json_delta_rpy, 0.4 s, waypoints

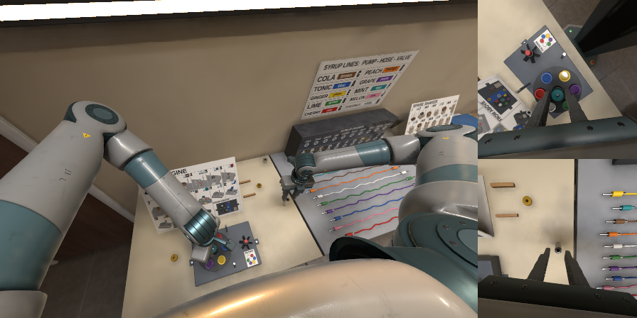R 404 -359 95, 0 0 -100, -18 -98 0, 38. L 285 35 125, -1 0 -100, -87 50 1, 38. Base. Camera 130 -25 811, 62 -18 -76, -28 -96 0

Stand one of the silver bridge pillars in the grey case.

{"right": {"position": {"x": -0.2, "y": -0.1, "z": 0.1}}, "left": {"position": {"x": 20.3, "y": 1.3, "z": 24.0}, "rotation": {"roll": -0.1, "pitch": -0.4, "yaw": 4.5}}, "base": {"forward": 0.2, "left": 0.0, "turn_left": 0.0}}
